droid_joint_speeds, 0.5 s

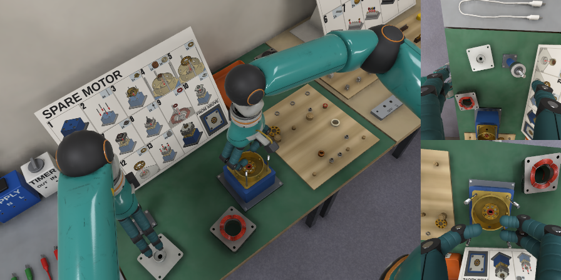R joints 125 47 -71 88 102 -99 -13, 527 -47 121, 0 0 -100, 12 99 0, 24, tips 0 -21 130, 12 20 131, -12 20 131. L joints 127 63 -73 73 -78 105 26, 597 223 172, 0 0 -100, 97 -26 -1, 126, tips 0 75 146, 12 -74 147, -12 -74 146. Torso joints 356. Base. Camera 277 262 778, 44 -36 -82, -75 -65 -11

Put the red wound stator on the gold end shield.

[0.06, 0.01, 0.04, -0.04, 0.05, -0.08, -0.01, 0.77, 0.000, -0.007, 0.000, 0.000, 0.006, 0.000, 0.000, 0.008, 0.000, -0.02, 0.02, 0.01, 0.10, 0.02, -0.02, 0.10, 0.12, 0.000, -0.024, 0.000, 0.000, 0.024, 0.000, 0.000, 0.026, 0.000, 0.001, 0.000, 0.000, 0.000]
